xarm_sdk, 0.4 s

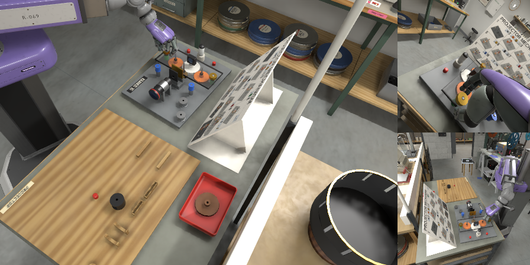R 248 589 61, 0 -2 -100, 85 52 -1, 37, tips 14 22 122, 24 75 123, 6 73 123, -8 29 72, -17 30 62. Base. Camera 1033 111 842, -42 37 -83, 59 80 6
arm.set_servo_cartesian([248.2, 588.6, 60.6, -179.3, 0.6, 121.6])
arm.set_gripper_position(341)
arm.move_thumb(14.0, 21.9, 121.6)
arm.move_index(23.8, 75.0, 122.6)
arm.move_middle(5.6, 73.5, 122.6)
arm.move_ring(-8.2, 29.3, 72.4)
arm.move_little(-17.1, 30.3, 62.4)
base.move(0.0, 0.0, 0.0)

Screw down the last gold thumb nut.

arm.set_servo_cartesian([250.2, 588.2, 61.1, -179.9, 0.0, 174.8])
arm.set_gripper_position(363)
arm.move_thumb(14.3, 20.8, 121.8)
arm.move_middle(6.4, 75.2, 122.7)
arm.move_ring(-8.2, 30.5, 77.2)
arm.move_little(-17.1, 31.0, 68.1)
base.move(0.0, 0.1, 0.0)
